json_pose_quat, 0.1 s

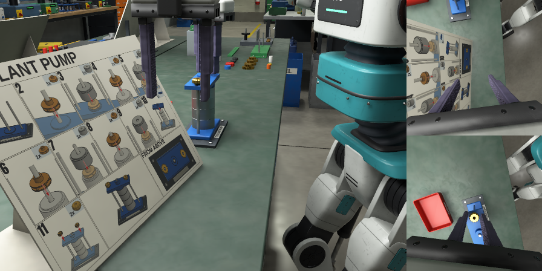R 425 -119 160, 0 0 -100, -67 74 0, 35. L 543 248 196, 0 0 -100, -92 38 -1, 80. Base. Camera 613 889 363, -16 -92 -36, -98 17 0
{"right": {"position": [0.425, -0.119, 0.160], "rotation": [0.000, -0.361, 0.933, 0.000], "gripper": 0.035}, "left": {"position": [0.543, 0.248, 0.196], "rotation": [0.000, -0.556, 0.831, -0.003], "gripper": 0.080}, "base": [0.000, 0.000, 0.000]}

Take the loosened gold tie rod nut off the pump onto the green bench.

{"right": {"position": [0.425, -0.119, 0.159], "rotation": [0.000, -0.349, 0.937, 0.000]}}
